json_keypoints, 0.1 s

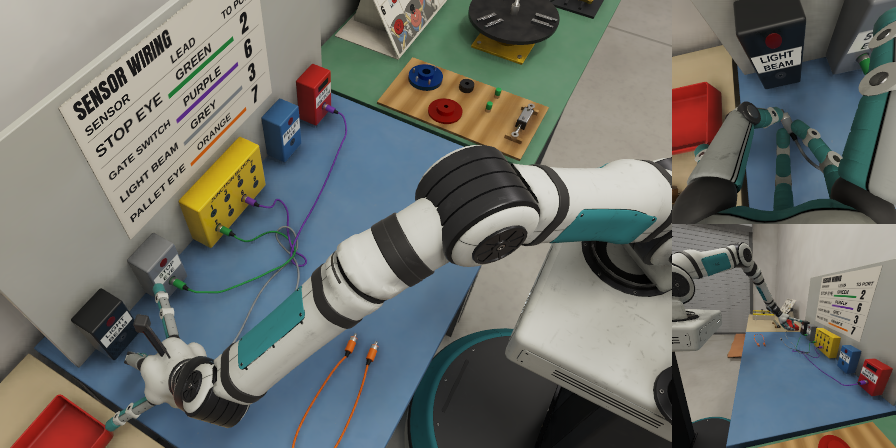R 649 468 65, 73 -8 -67, -64 -41 -65, 17, tips 0 -16 146, 113 -36 129, 11 13 147, -11 13 147, -106 -34 135. Base. Camera 207 618 958, 30 -49 -82, -86 -51 -1
{"arm": {"points": [561.4, 478.2, 146.0, 661.4, 475.9, 77.2, 637.6, 460.5, 53.2], "thumb": [0.0, -15.9, 146.4], "index": [112.7, -36.3, 128.8], "middle": [10.9, 13.0, 146.9], "ring": [-10.9, 12.9, 147.1], "little": [-105.9, -34.2, 135.4]}, "base": [0.0, 0.0, 0.000]}

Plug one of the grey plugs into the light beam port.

{"arm": {"points": [571.3, 485.7, 139.5, 674.7, 472.3, 76.8, 648.5, 458.5, 49.5], "thumb": [0.0, -15.9, 146.5], "index": [112.8, -36.3, 128.7], "middle": [-17.1, 9.0, 132.9], "ring": [18.1, 8.9, 133.1], "little": [-109.3, -35.6, 132.3]}}
